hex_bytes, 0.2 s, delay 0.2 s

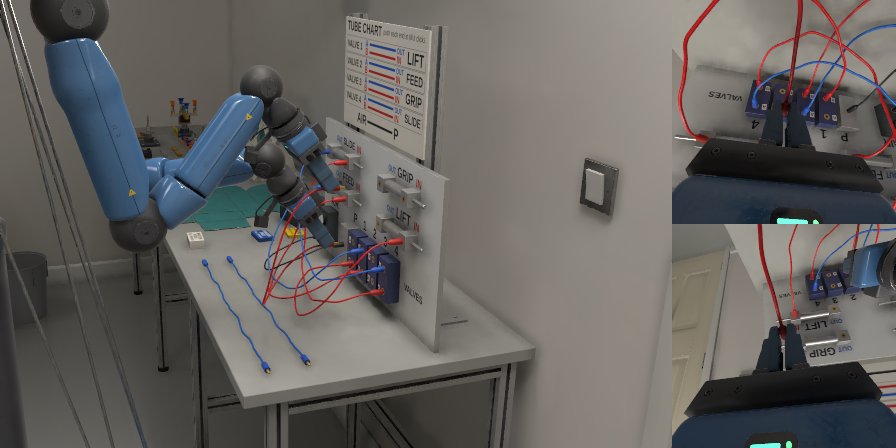R -7 386 1433, 54 82 20, -35 1 94, 11. L -13 559 1604, 54 82 20, -35 -1 94, 11. Base. Camera 734, 1 31 95, 100 -2 0

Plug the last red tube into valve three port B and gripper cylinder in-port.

7AD80284A800800800FF580A7FA9EC800800800FFF800800800
